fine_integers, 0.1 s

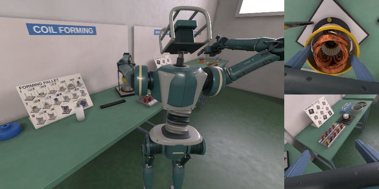R 403 -320 444, 89 0 -47, 1 -100 0, 110. L 636 340 175, 0 -1 -100, -77 64 -1, 96. Base. Camera -680 226 599, 90 -3 -43, -2 -100 2
40284,-32046,44442,-26880,-91,-16232,11000,63600,34037,17462,13315,-28426,128,9612,0,0,0

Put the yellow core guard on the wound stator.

40261,-32072,44444,-26879,-87,-16236,11000,63603,34042,16775,13326,-28430,137,11000,13,-11,1
